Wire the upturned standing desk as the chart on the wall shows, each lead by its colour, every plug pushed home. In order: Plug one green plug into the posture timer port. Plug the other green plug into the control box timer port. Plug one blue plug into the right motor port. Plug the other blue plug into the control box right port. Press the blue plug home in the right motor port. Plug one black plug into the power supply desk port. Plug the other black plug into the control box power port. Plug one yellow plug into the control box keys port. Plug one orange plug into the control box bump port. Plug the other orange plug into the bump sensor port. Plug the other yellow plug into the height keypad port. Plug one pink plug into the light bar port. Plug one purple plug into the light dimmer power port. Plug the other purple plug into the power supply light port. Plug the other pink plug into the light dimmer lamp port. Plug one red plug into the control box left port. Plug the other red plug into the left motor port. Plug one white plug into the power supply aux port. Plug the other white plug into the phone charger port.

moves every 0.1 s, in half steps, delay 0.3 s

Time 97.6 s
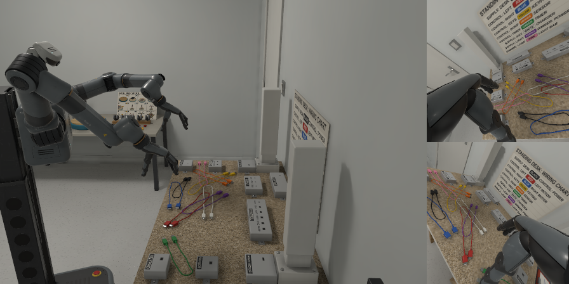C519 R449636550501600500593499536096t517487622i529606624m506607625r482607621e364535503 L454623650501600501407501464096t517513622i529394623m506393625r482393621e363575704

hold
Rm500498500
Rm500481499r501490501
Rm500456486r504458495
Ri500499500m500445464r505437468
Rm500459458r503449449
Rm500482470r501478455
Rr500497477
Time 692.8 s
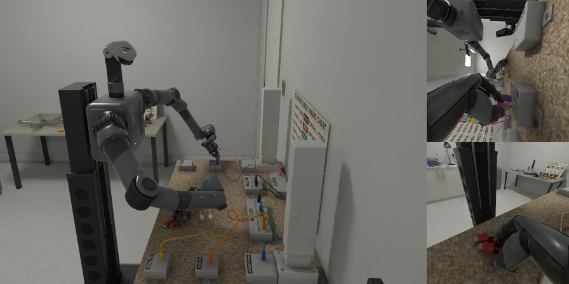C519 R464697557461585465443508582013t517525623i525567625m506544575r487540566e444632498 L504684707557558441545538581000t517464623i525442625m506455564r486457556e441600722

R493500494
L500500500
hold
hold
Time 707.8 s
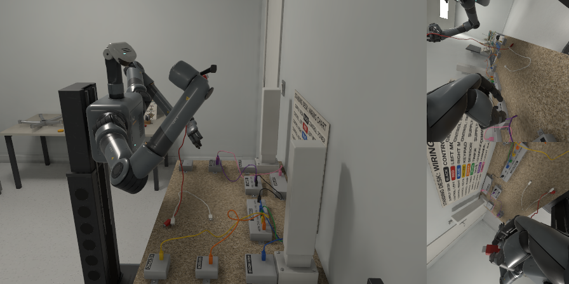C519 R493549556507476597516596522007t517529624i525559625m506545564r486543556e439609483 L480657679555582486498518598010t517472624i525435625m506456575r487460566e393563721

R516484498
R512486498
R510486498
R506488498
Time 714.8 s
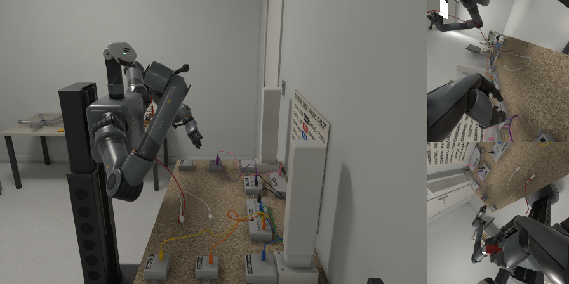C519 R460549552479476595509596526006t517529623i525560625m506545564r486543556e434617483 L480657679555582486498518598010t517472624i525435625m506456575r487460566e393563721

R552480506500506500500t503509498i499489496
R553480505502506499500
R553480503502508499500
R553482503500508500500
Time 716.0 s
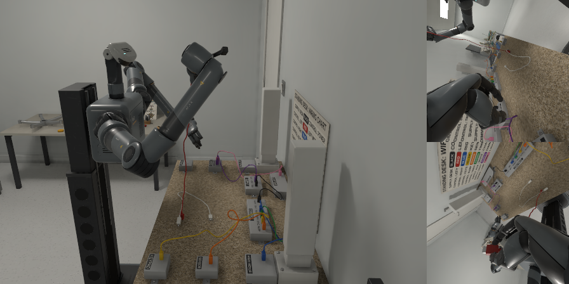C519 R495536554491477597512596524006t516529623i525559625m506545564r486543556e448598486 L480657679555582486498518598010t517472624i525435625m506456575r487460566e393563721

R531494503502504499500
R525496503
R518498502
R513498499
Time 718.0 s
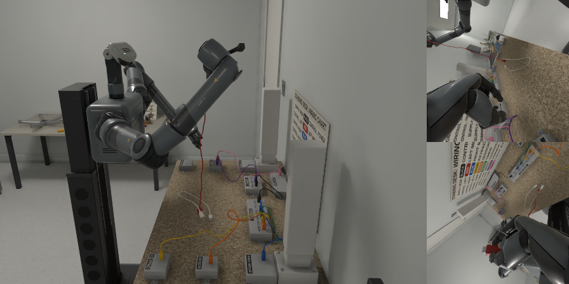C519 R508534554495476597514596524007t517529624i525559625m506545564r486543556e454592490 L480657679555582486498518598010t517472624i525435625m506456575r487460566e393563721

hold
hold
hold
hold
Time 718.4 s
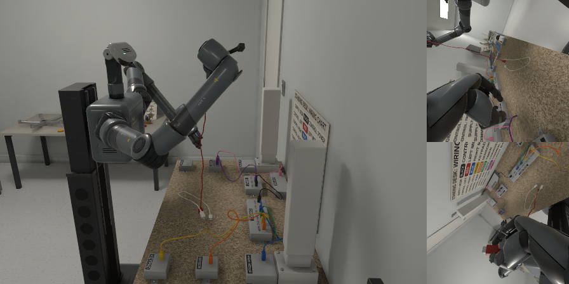C519 R508534554495476597514596524007t517529624i525559625m506545564r486543556e454592490 L480657679555582486498518598010t517472624i525435625m506456575r487460566e393563721

hold
hold
hold
hold
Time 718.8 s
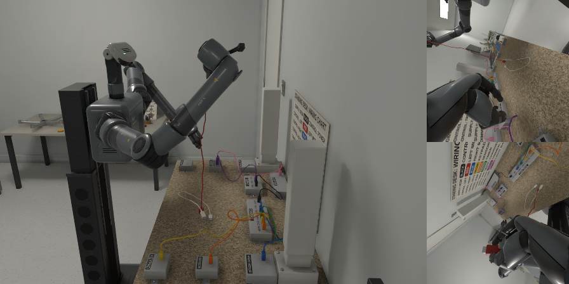C519 R508534554495476597514596524007t517529624i525559625m506545564r486543556e454592490 L480657679555582486498518598010t517472624i525435625m506456575r487460566e393563721

hold
hold
hold
hold
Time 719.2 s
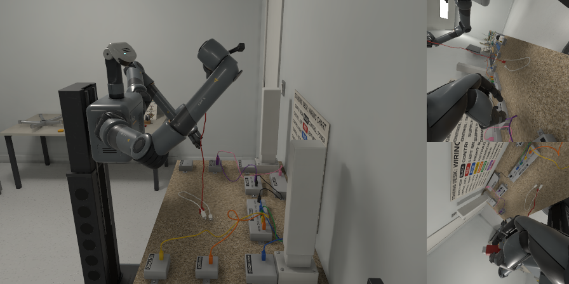C519 R508534554495476597514596524007t517529624i525559625m506545564r486543556e454592490 L480657679555582486498518598010t517472624i525435625m506456575r487460566e393563721

hold
hold
hold
hold
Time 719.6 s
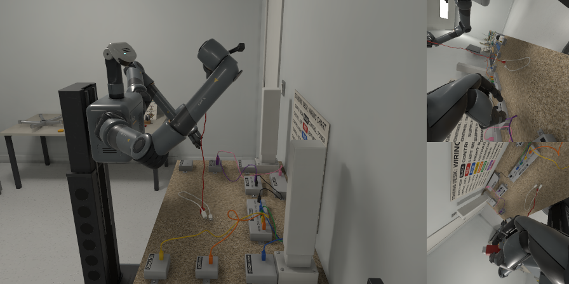C519 R508534554495476597514596524007t517529624i525559625m506545564r486543556e454592490 L480657679555582486498518598010t517472624i525435625m506456575r487460566e393563721

hold
hold
hold
hold
hold
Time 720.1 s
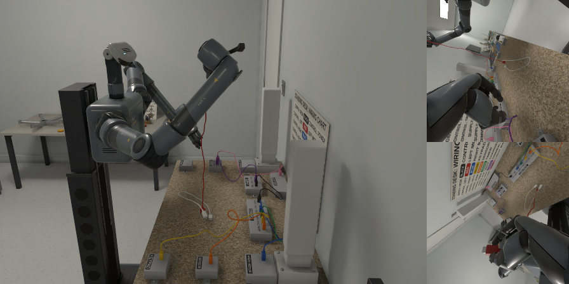C519 R508534554495476597514596524007t517529624i525559625m506545564r486543556e454592490 L480657679555582486498518598010t517472624i525435625m506456575r487460566e393563721

hold
hold
hold
hold
hold
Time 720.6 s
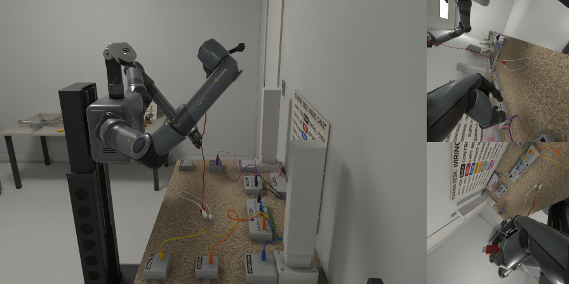C519 R508534554495476597514596524007t517529624i525559625m506545564r486543556e454592490 L480657679555582486498518598010t517472624i525435625m506456575r487460566e393563721

hold
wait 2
R479506502
R458512503
R443516503500498500500
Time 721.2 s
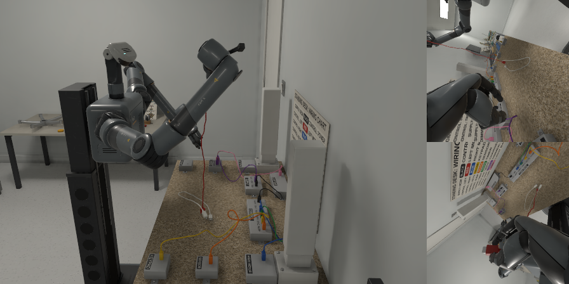C519 R508534554495476597514596524007t517529624i525559625m506545564r486543556e454592490 L480657679555582486498518598010t517472624i525435625m506456575r487460566e393563721

R434516502500494500500t502512497i499489496
R433518504500492500500t502514496i499487495
R431520505498492501500t503516496i499485494
R431518505498492501500t503518495i498483493
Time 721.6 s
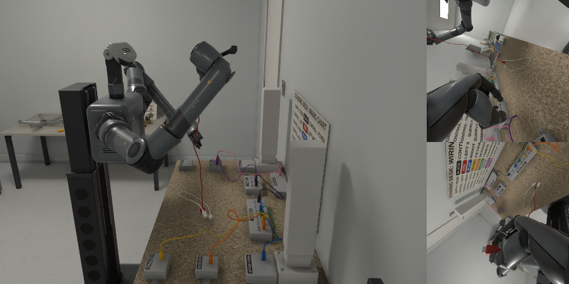C519 R501536555495476597513596524007t517528624i525559625m506545564r486543556e450596487 L480657679555582486498518598010t517472624i525435625m506456575r487460566e393563721

R431516503500492500500t504520494i499481492
R432518501500490500500i498480491
R430518497500490500500t505520494
R430518497500492500500
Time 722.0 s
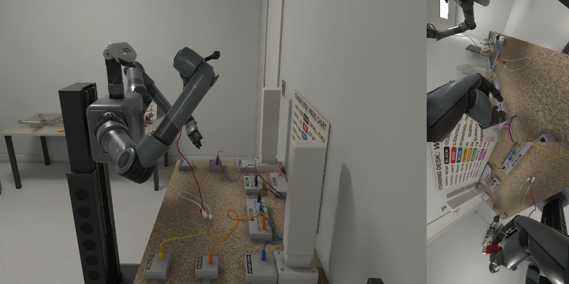C519 R486540556490477597512596525006t516529623i525559625m506545564r486543556e443602483 L480657679555582486498518598010t517472624i525435625m506456575r487460566e393563721

R430518497500492500500
R435516499
R442512501500496500500
R455510500
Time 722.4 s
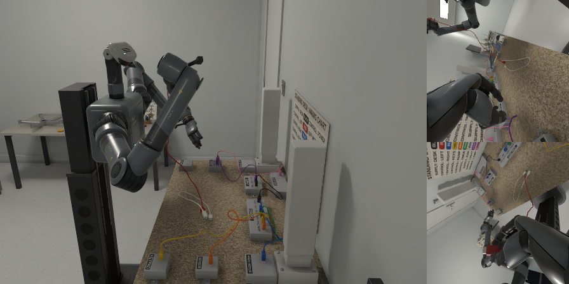C519 R470544556485476596511596526006t515529623i525558625m506545564r486543556e438609482 L480657679555582486498518598010t517472624i525435625m506456575r487460566e393563721

R468508501
R484504502
Rt505518495i498483493
R500500500t505512497i499489496
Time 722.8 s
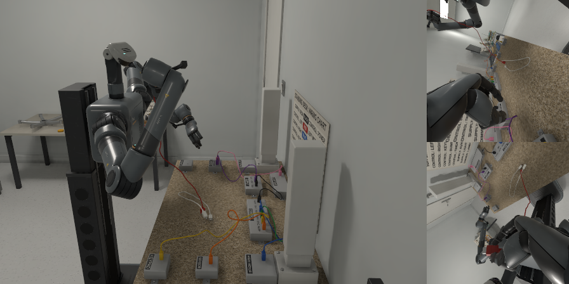C519 R458547556483476595510596526006t515529623i525558625m506545564r486543556e434615482 L480657679555582486498518598010t517472624i525435625m506456575r487460566e393563721

R500500500499498498500t505510498i499491497
hold
hold
hold
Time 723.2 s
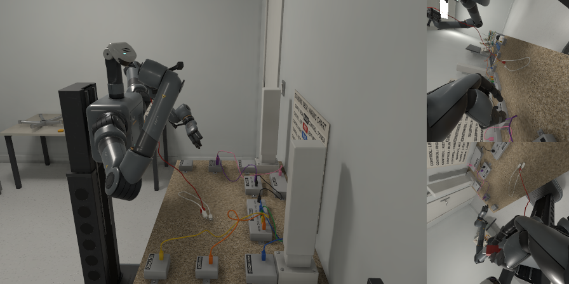C519 R456548557482476595510596526006t516529624i525559625m506545564r486543556e433616482 L480657679555582486498518598010t517472624i525435625m506456575r487460566e393563721

hold
hold
hold
hold
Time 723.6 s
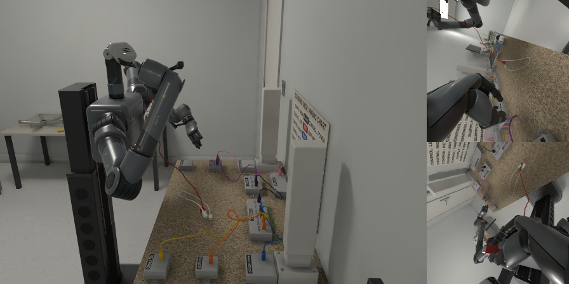C519 R456548557481476595510596526007t518529624i525559625m506545564r486543556e434616482 L480657679555582486498518598010t517472624i525435625m506456575r487460566e393563721

hold
Rt501510497
hold
hold
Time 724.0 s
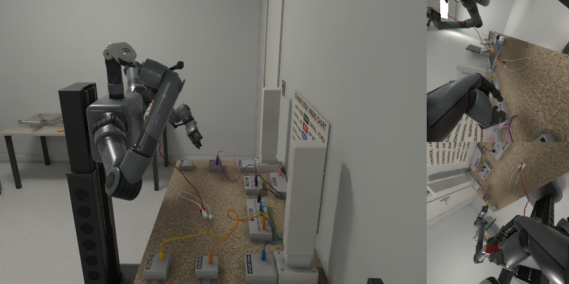C519 R456548557481476595510596526007t518529624i525559625m506545564r486543556e434616482 L480657679555582486498518598010t517472624i525435625m506456575r487460566e393563721

hold
hold
hold
hold
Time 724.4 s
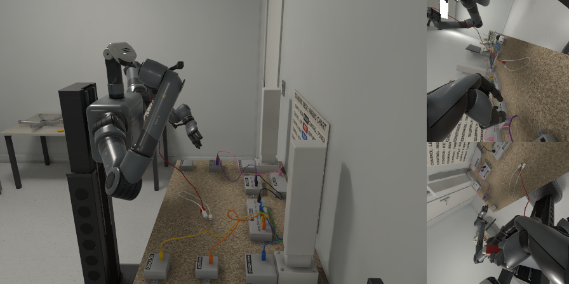C519 R456548557481476595510596526007t516529623i525559625m506545564r486543556e434616482 L480657679555582486498518598010t517472624i525435625m506456575r487460566e393563721

hold
hold
hold
hold
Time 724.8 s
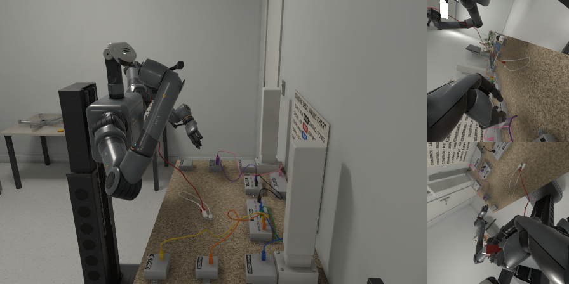C519 R456548557481476595510596526007t516529623i525559625m506545564r486543556e434616482 L480657679555582486498518598010t517472624i525435625m506456575r487460566e393563721

hold
hold
hold
hold
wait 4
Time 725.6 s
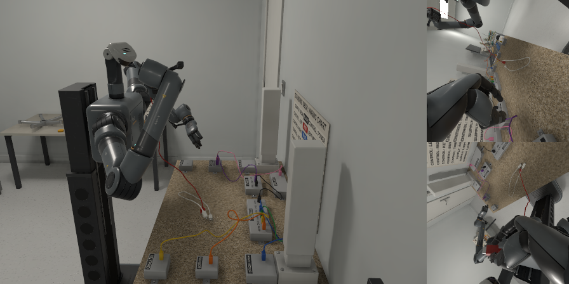C519 R456548557481476595510596526007t516529623i525559625m506545564r486543556e434616482 L480657679555582486498518598010t517472624i525435625m506456575r487460566e393563721

hold
hold
Rt504510498
hold
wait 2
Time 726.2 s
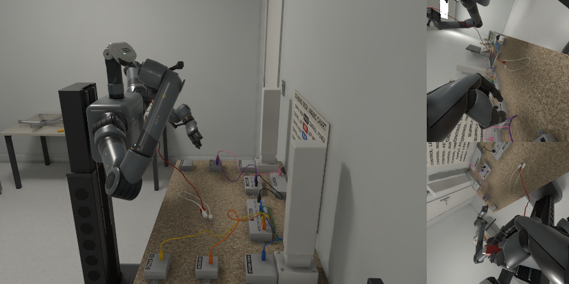C519 R456548557481476595510596526007t516529623i525559625m506545564r486543556e434616482 L480657679555582486498518598010t517472624i525435625m506456575r487460566e393563721

hold
hold
hold
hold
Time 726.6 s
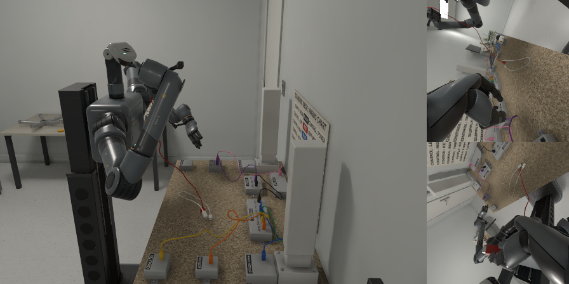C519 R456548557481476595510596526007t518529624i525559625m506545564r486543556e434616482 L480657679555582486498518598010t517472624i525435625m506456575r487460566e393563721

hold
hold
Rt501510498
hold
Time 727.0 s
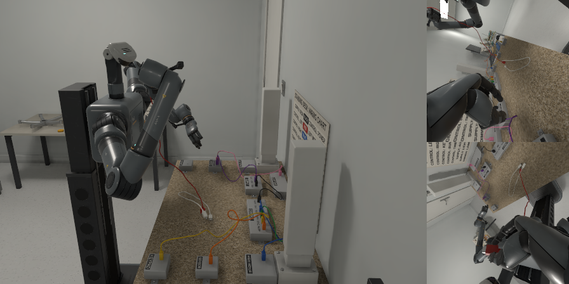C519 R456548557481476595510596526007t518529624i525559625m506545564r486543556e434616482 L480657679555582486498518598010t517472624i525435625m506456575r487460566e393563721

hold
hold
R500502500
R497510499
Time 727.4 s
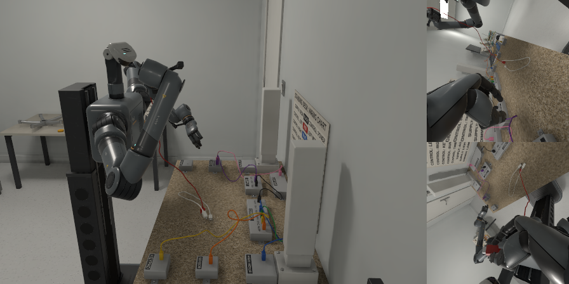C519 R456548557481476595510596526007t517529624i525559625m506545564r486543556e434616482 L480657679555582486498518598010t517472624i525435625m506456575r487460566e393563721

R493520498
R491528499
R489534500
R490536502
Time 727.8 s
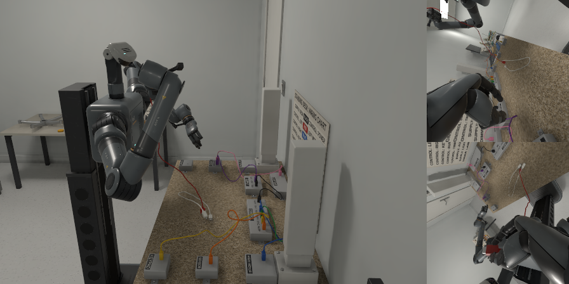C519 R456549556481476595510596526007t516529624i525559625m506545564r486543556e433617482 L480657679555582486498518598010t517472624i525435625m506456575r487460566e393563721

R490534502t503511497i499489496
R492532501498500501500t503510497i499490496
R494528500
R496522500
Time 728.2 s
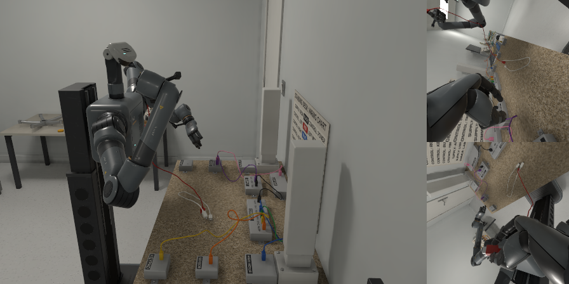C519 R453556557481476595510596526007t516529624i525559625m506545564r486543556e431624484 L480657679555582486498518598010t517472624i525435625m506456575r487460566e393563721

R498514501i499490497
R498508501
hold
hold
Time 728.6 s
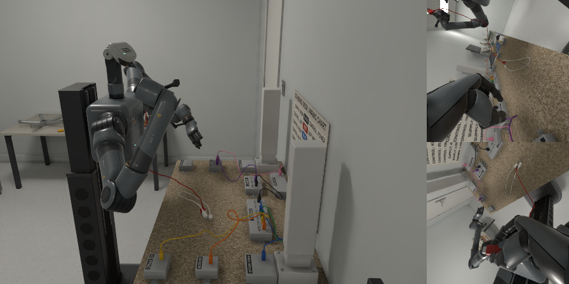C519 R452562557482476595510596526007t517529623i525559625m506545564r486543556e428629486 L480657679555582486498518598010t517472624i525435625m506456575r487460566e393563721

hold
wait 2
R502500489
R504500473
R504500455
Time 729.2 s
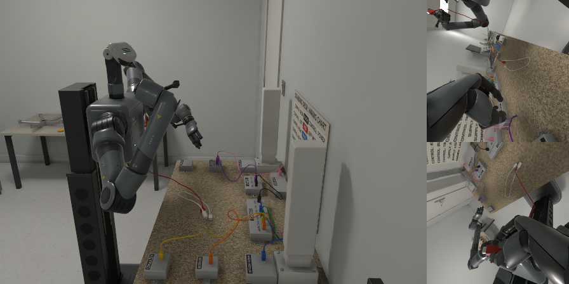C519 R452563557482477595510596525007t517529623i525559625m506545564r486543556e427630487 L480657679555582486498518598010t517472624i525435625m506456575r487460566e393563721

R506502442
R506504431500502500500t502511498i499489496e475502497
R506506427t502513497i499487495e453492484 Le499502503
R508508426500504500500t503515496i499485494e439482474
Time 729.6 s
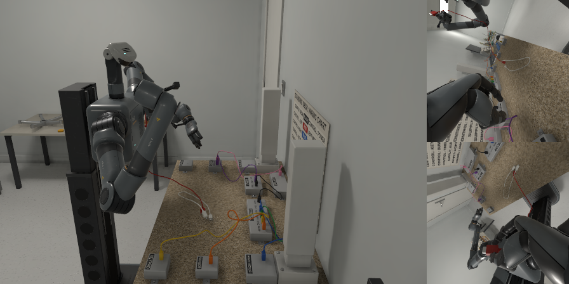C519 R453563550482477596510596525007t517529623i525559625m506545564r486543556e426631487 L480657679555582486498518598010t517472624i525435625m506456575r487460566e393563721

R509510428500504500500t503517495i498483493e436478473
R510512425500504500500t504519494i499482492e439474476
R512514425500506500500t504520493i498480491e443474481
R512516427500508500500t504520494e442470482
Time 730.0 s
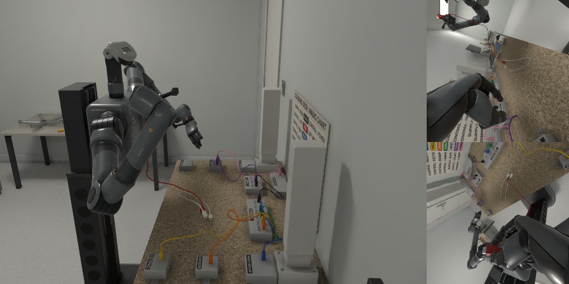C519 R454564534484476596511596525006t516529623i525559625m506545564r486543556e418629484 L480657679555582486498518598010t517472624i525435625m506456575r487460566e393563721

R511518429500508500500t505520494e426456481
R509522430500508500500e418444482
R508528433498510501500e422440487
R510536436498510501500t505517495i499483493e435448493
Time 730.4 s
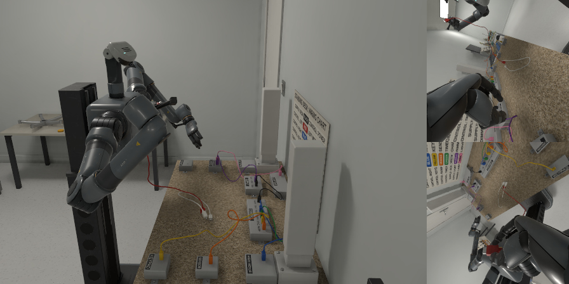C519 R457567520488476596512596525006t515530623i525559625m506545564r486543556e405624480 L480657679555582486498518598010t517472624i525435625m506456575r487460566e393563721

R512540442500510500500t505519494i498481492e452460497
R512546453500510500500t505517495i499483493e467480502
R510548464500508500500t505515496i499485494e476494505
R504542477t505513497i499487495e478492504
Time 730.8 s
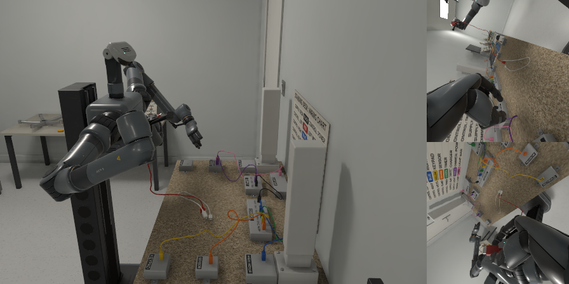C519 R459573505494477597513596524006t516529623i525559625m506545564r486543556e389612477 L480657679555582486498518598010t517472624i525435625m506456575r487460566e393563721

R502532489498502501500t504509498i499490497e480486503
R501518497498502501500
Rt503510498
hold
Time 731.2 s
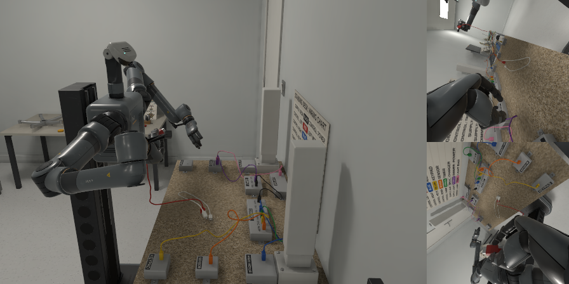C519 R461584496499476597515596524007t517529624i525559625m506545564r486543556e383609478 L480657679555582486498518598010t517472624i525435625m506456575r487460566e393563721

hold
hold
hold
hold
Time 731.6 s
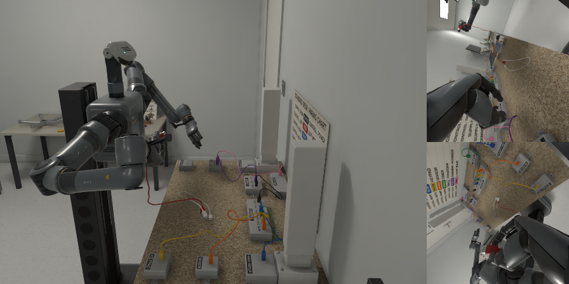C519 R461585496500477597515596523007t517528624i525559625m506545564r486543556e381608478 L480657679555582486498518598010t517472624i525435625m506456575r487460566e393563721

hold
hold
hold
hold
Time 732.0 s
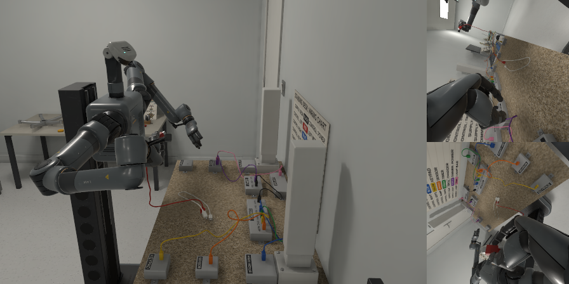C519 R461585496500477597515596523007t517528624i525559625m506545564r486543556e381608478 L480657679555582486498518598010t517472624i525435625m506456575r487460566e393563721

hold
hold
hold
hold
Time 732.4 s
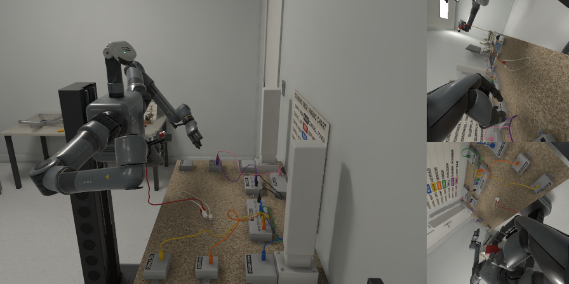C519 R461585496500477597515596523007t517528624i525559625m506545564r486543556e381608478 L480657679555582486498518598010t517472624i525435625m506456575r487460566e393563721

hold
R498500494500506500500
R497502486500512500500t501510497i499490496
R497506480500520500500
R499508475500526500500e470508512
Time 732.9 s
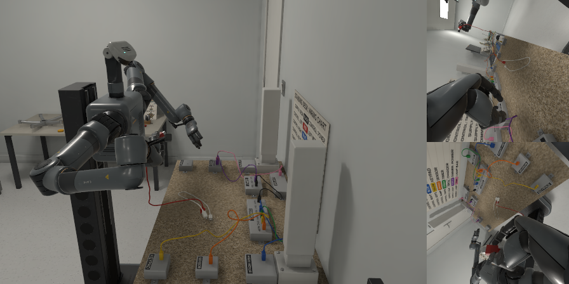C519 R461585496500477597515596523007t517528624i525559625m506545564r486543556e381608478 L480657679555582486498518598010t517472624i525435625m506456575r487460566e393563721

R498508467498532501500
R496508463498534501500
R496510461498536501500
R497510458498536501500
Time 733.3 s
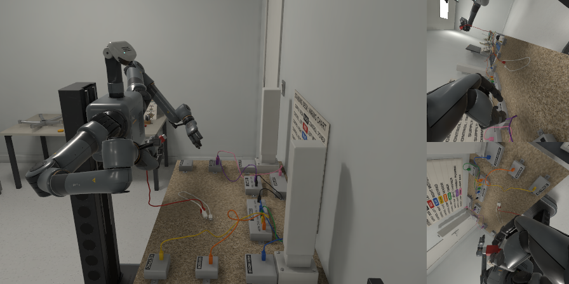C519 R461587491516477596518596520007t516529623i525559625m506545564r486543556e377610480 L480657679555582486498518598010t517472624i525435625m506456575r487460566e393563721

R498512456500534500500
R500514455501534502500
R501514452499536503500
R501514448498536501500
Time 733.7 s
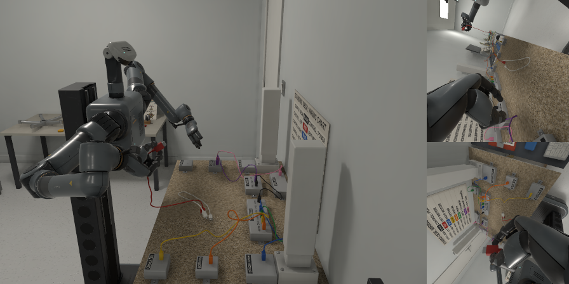C519 R461589481541478589522597513007t516529623i525559625m506545564r486543556e370613484 L480657679555582486498518598010t517472624i525435625m506456575r487460566e393563721

R502516444498534501500
R502518439498534501500e483500511
R503518437500530500500
R503516437500526500500t503511497i499490496
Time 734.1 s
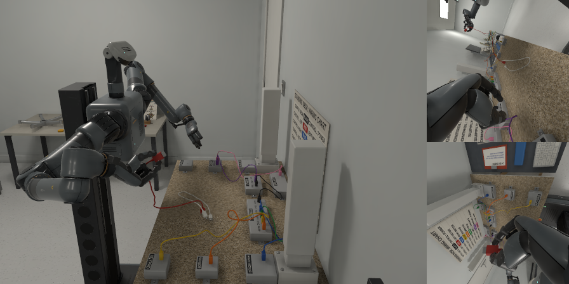C519 R462592470563479575524597507007t516529623i525559625m506545564r486543556e365615487 L480657679555582486498518598010t517472624i525435625m506456575r487460566e393563721

R504516438500522500500t504513497i499488496
R504514443498518501500t503511498i499490497
R505514451498512501500t503510498
R505512457500508500500t503510498i499489496
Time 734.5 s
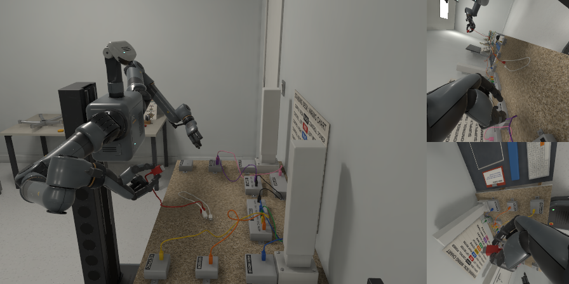C519 R463596455577479560525597501007t516529623i525559625m506545564r486543556e363616489 L480657679555582486498518598010t517472624i525435625m506456575r487460566e393563721

R503510464
R503508469501504502500
R502506478i499490497
R501504487
